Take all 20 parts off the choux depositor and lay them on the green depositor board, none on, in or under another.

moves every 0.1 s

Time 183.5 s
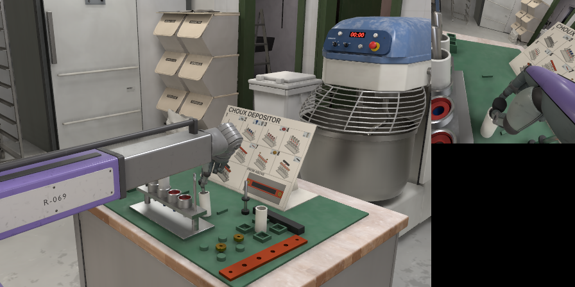C516 R491627575472596508500492600005t515529622i516565622m507533570r492529564l483531556e491582525

R499497495
R498495493
R499492494
R500489496
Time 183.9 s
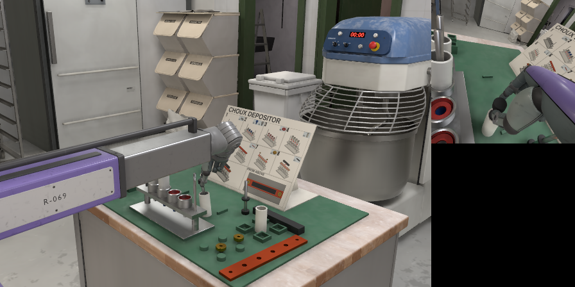C516 R491625574472596508500492600005t515529622i515565622m507533570r492529564l483531556e491581524

R500486497
R500482498
R499478499
R500472499
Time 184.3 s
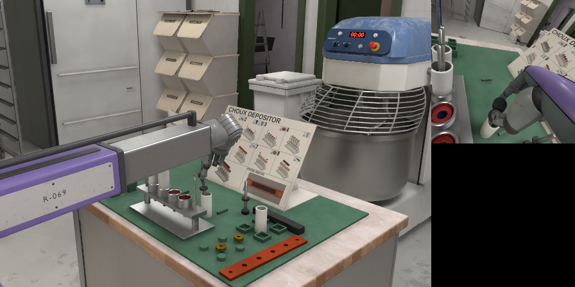C516 R491619573472596508500492600005t515529622i515565622m507533570r492529564l483531556e491575523

R500468499
R500466498
R500468498500499500500
R501476498501497498500
